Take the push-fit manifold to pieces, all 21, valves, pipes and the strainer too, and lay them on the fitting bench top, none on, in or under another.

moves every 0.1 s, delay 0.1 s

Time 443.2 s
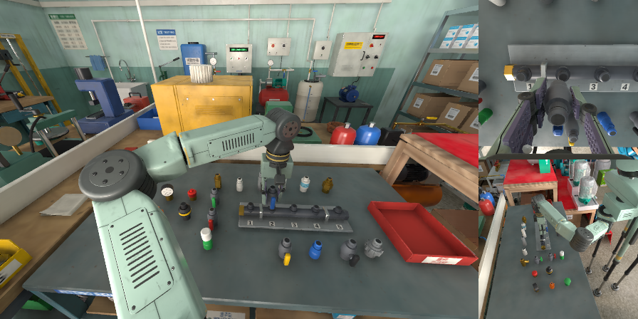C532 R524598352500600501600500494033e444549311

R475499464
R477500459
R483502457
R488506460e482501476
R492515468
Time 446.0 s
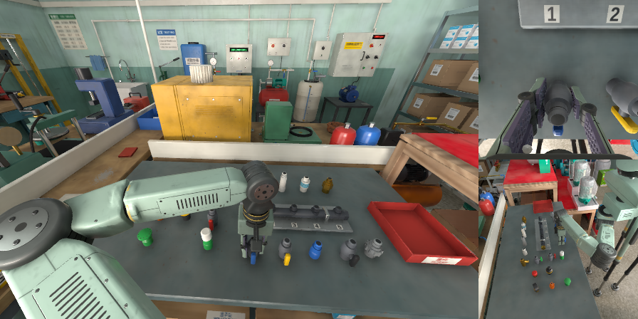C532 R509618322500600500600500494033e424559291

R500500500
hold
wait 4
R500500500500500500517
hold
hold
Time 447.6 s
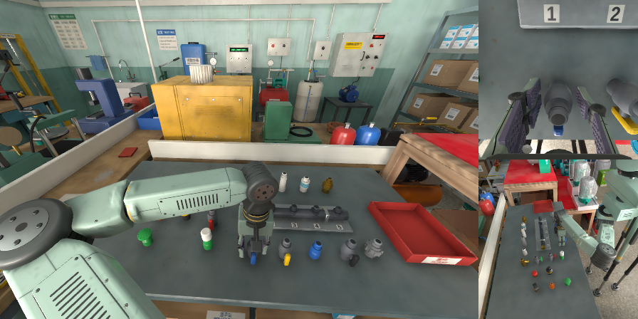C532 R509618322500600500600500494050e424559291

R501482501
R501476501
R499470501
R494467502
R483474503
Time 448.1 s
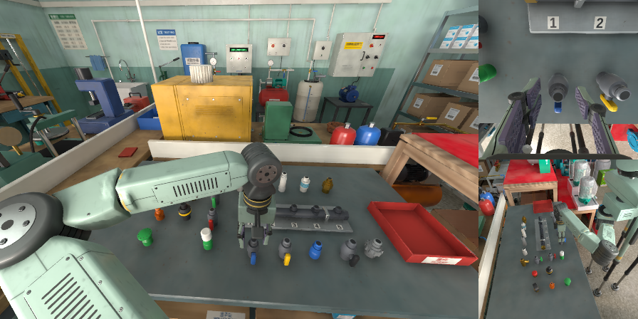C532 R509605322500600500600500494050e425554290

R471483504499500500495
R466491504
R466497505e486507474
R467500505e489495469
R468500504e491492469
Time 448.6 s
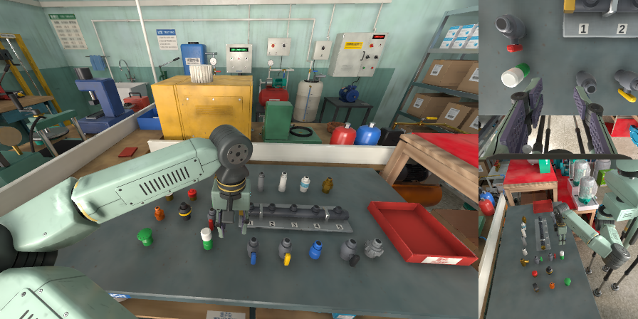C532 R493598325500600499600500494045e418556279

R470500504
R471501505
R474503505e494506484
R477505504e497497482
R485509502e499491484
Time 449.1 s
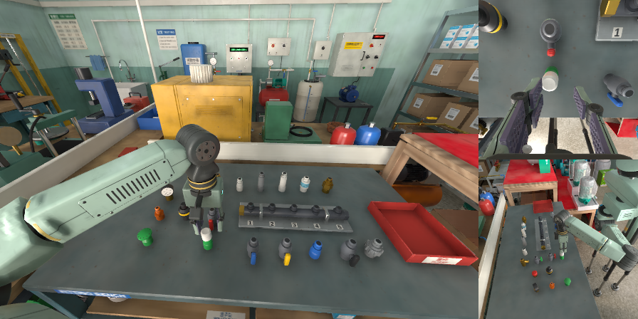C532 R477599327500600499600500494045e414557266

R493514501
R498516501
R500516500
R501512500
R501510499
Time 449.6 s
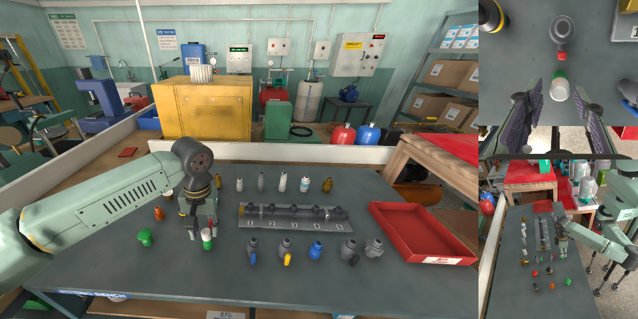C532 R474607328500600499600500494045e413557262

R500508500
R499507500
hold
R500501500
hold
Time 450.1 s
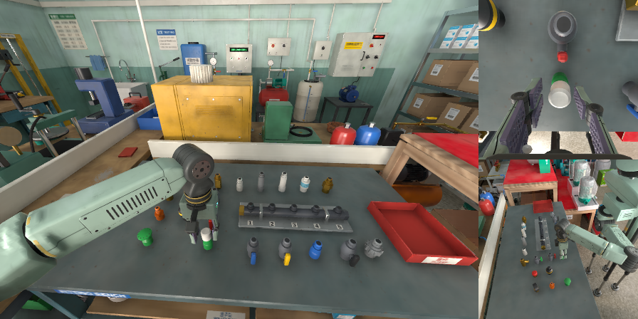C532 R474610328500600499600500494045e413559262

hold
R501500501500500500470
R502500502
hold
hold
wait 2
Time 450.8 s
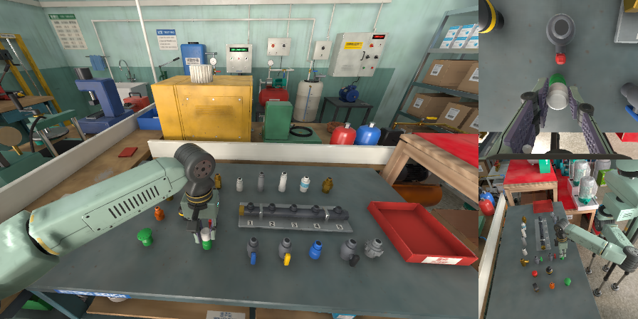C532 R475610328500600499600500494028e413559263

hold
hold
hold
R500495500
R500489500e502491498
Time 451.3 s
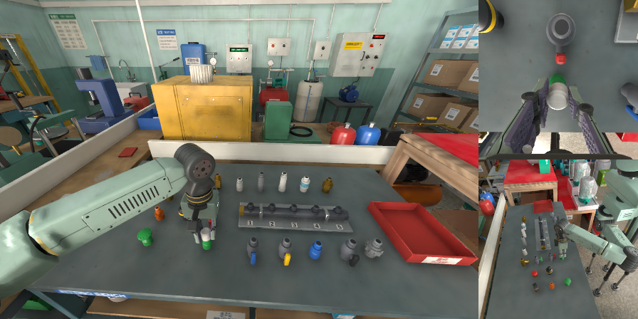C532 R474610328500600499600500494027e413559263

R500481499
R501474500
R502467501
R504465502500500500500
R516466506
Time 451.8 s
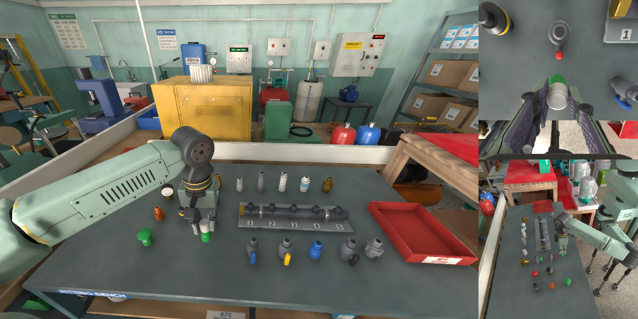C532 R475598328500600500600500494027e415553263

R529472511
R542483515e521476534
R548493517
R547499519e522493545
R543502521e521505547
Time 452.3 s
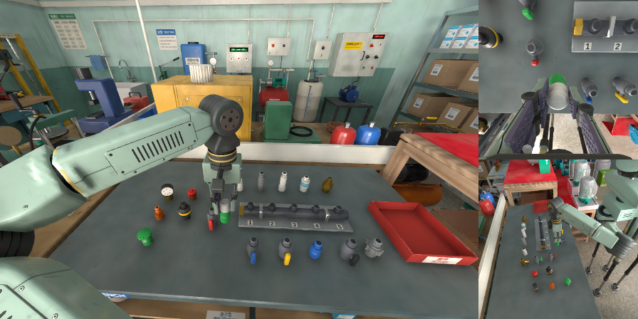C532 R492586334499600499600501494027e424541278

R538504523
R535503524
R532502524
R529502522e523506530
R527502520e521513530
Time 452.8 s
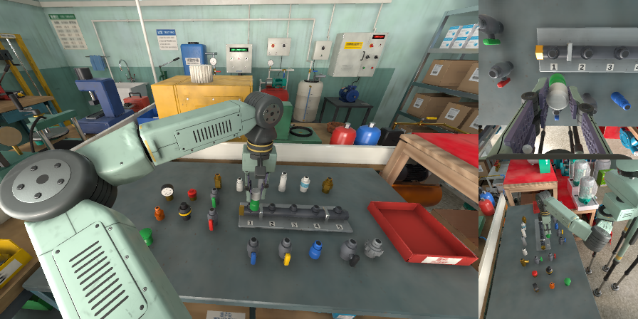C532 R513587347499600499600501494027e438541299

R525503518
R522503514
R519503511
R512506507
R507510505
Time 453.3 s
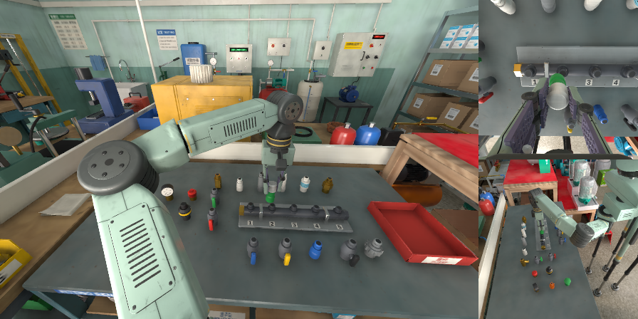C532 R526589355499600499600500494027e449544312

R503510502
R501508500
R500505499
hold
hold
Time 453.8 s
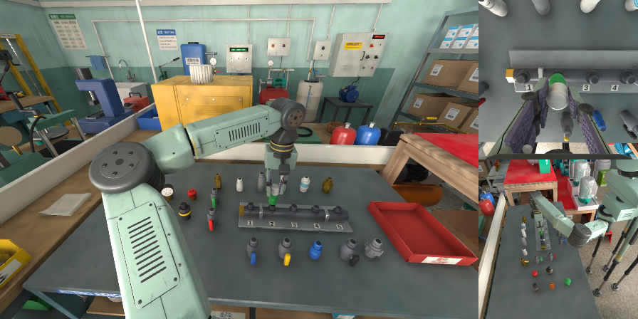C532 R528593356500600500600500494027e450546313

hold
R499500500
R499501499500500498500
R499503499500500497500
R498503499500500497500
R499503499
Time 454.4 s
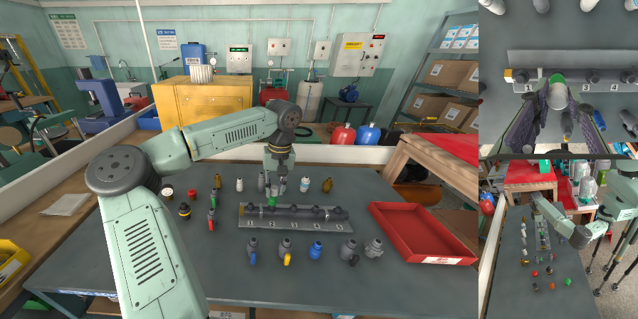C532 R527594356503600500600497494027e448547313

R500504499
R500505500
R499505500
R499505500
R499504500
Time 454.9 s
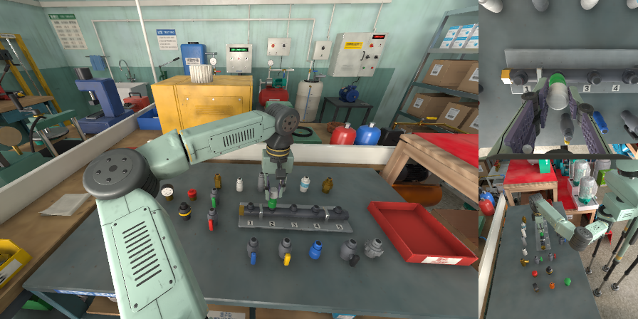C532 R527596356504600500600496494027e447549312

R500504500
R500504500
R500503500
R500503499
R500503499
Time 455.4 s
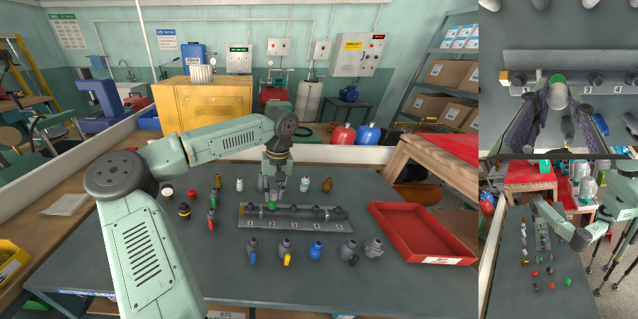C532 R527598356504600500600496494027e446550313

R499504499
R499503500
R499503500
R498503499
R499504499
R499505499
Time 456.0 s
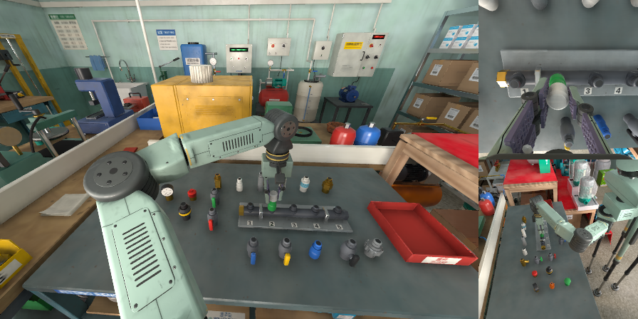C532 R527599356504600500600496494027e446550313

R499506499
R499507500
R499500500
hold
R499499500500500500500
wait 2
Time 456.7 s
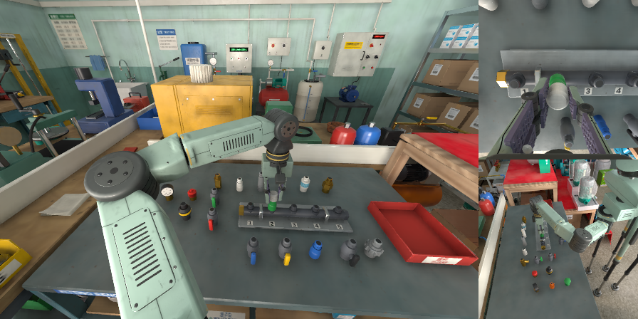C532 R527600356504600500600496494027e446550313

hold
R498499499500500497500
R497499500500500495500
R497498500499500494500
R497497500499500494500
R496497500500500493500
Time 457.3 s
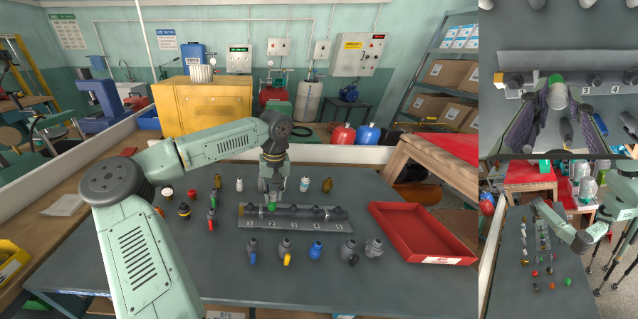C532 R527600356510600500599490494027e443553311

R496497500500500493500
R496497500500500493500
R496497500500500493500
R496497500500500493500
R495497500500500493500
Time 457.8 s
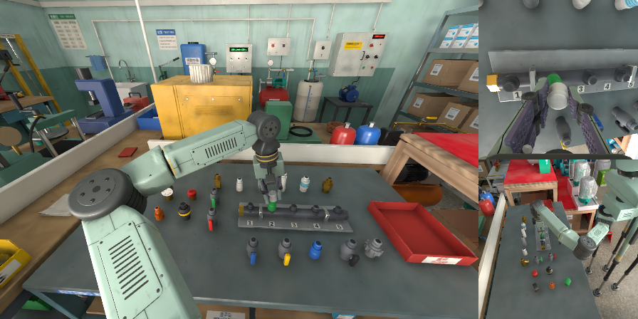C532 R526599356521598499598479494027e438558309

R495496500500500492500
R495496500500500492500
R494496500500499492500
R494496500500499492500
R494496500500500494500
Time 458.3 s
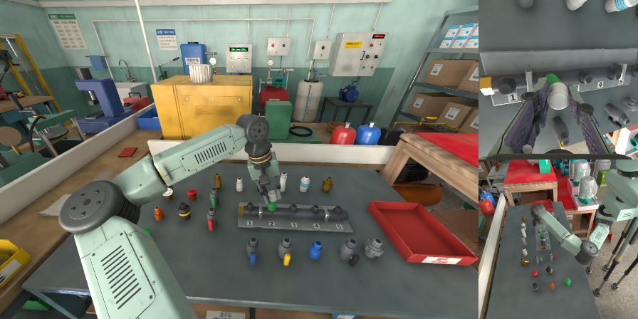C532 R526599356532595499595468494027e434564306

hold
hold
R495496500
hold
hold
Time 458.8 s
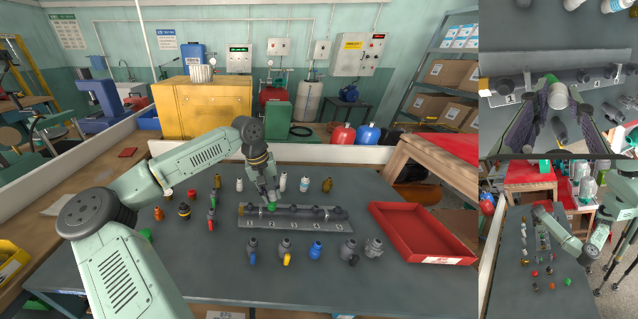C532 R526599356536593499593464494027e432566305

R496496501
hold
hold
R496495500
hold
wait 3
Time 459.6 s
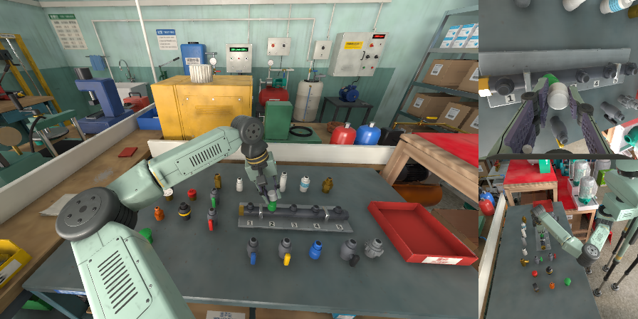C532 R526599356536593499593464494027e432566305

hold
hold
R495496500
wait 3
R495496500
hold
R495496500
hold
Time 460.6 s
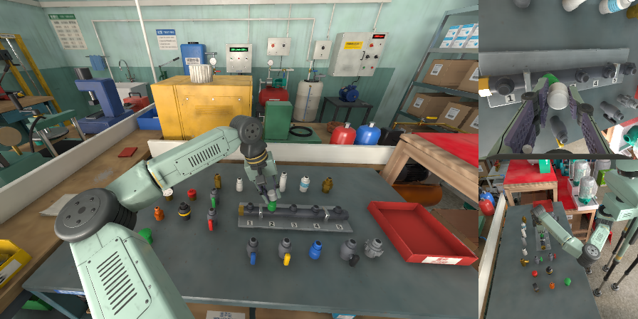C532 R525599356537593499593463494027e432566305

hold
hold
R495496500
hold
hold
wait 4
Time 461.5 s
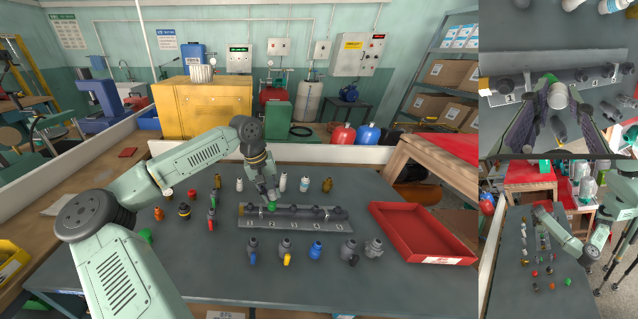C532 R525598356538593499592462494027e432566305

hold
hold
R496497500
hold
R496498501
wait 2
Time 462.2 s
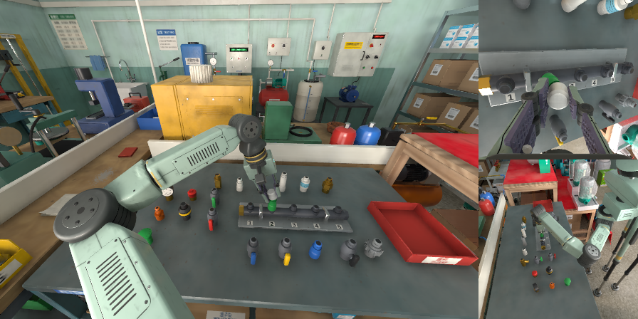C532 R525597356538593499592462494027e432566305

R498498500
R499496500
R500494500
R502494500
R501494501
R500494501
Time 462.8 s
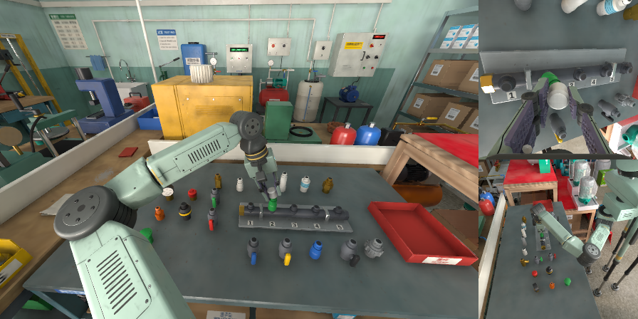C532 R525595356537593499593463494027e433565305

R500496500
hold
hold
hold
R498495500
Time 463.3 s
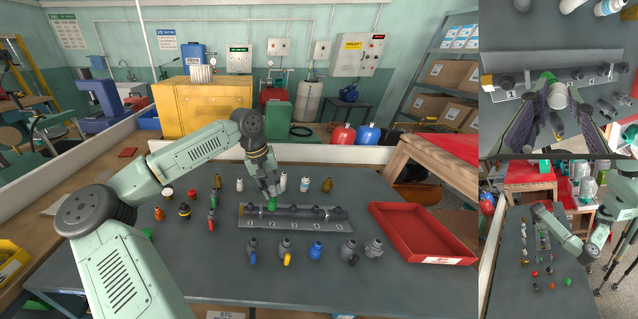C532 R526594356537593499593463494027e433564306

R496491498
R489492492
R481497485
R475500480499500502500
R470501477499500505500
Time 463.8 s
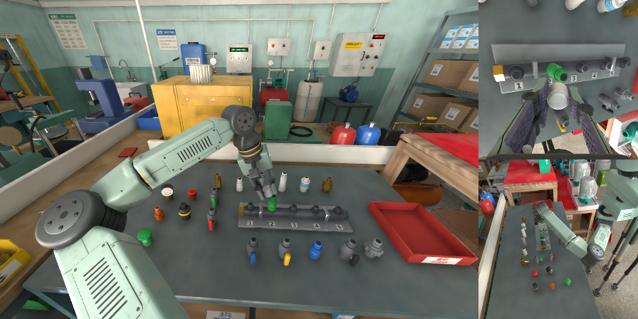C532 R519591351536593500593464494027e430564302

R465502475500500509500e483490472
R460502474500501512500
R456502472499501515500
R454502472499500516500
R452502476500500515500e489479460
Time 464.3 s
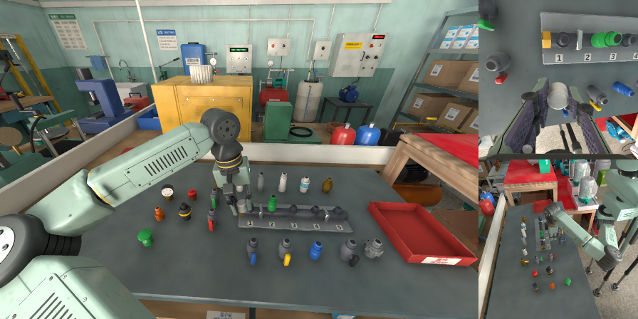C532 R498592337517599500598483494027e420560286

R450504481500500513500e491476455
R449506486499500509500
R451508490499500505500e489505465
R459517493e492501464
R468525495e494502469
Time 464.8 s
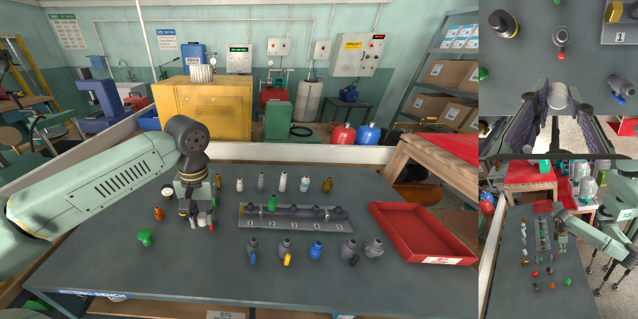C532 R471596329501600500600499494027e414555264

R479531498500500501500
R491532501
R498531500
R501527499
R500521500
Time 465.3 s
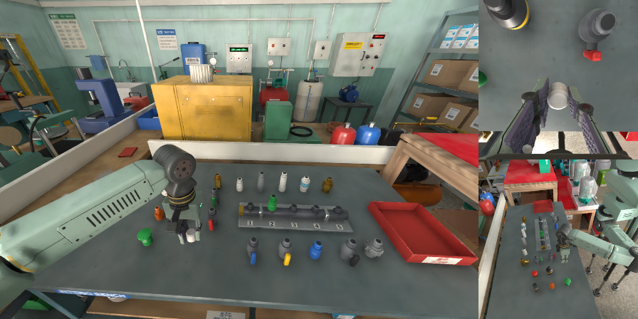C532 R464612328500600499600500494027e411560256

R500517500
R500512501
R500508501
hold
hold
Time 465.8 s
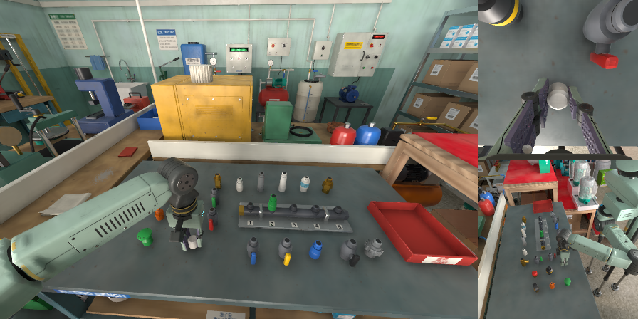C532 R464620328500600499600500494027e410565256

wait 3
R500501500
R500502500
R500502500
R500502500
R500502500
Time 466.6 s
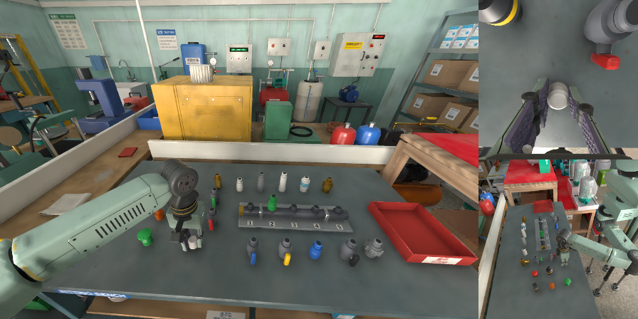C532 R464620328500600499600500494027e410565256

R500502500
R501503500
hold
R501502500
R500500500
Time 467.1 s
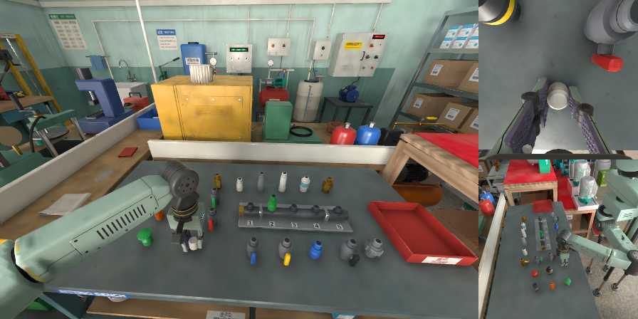C532 R464621328500600500600500494027e410566256

hold
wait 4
R500500500500500500515
R500500500500500500514
hold
hold
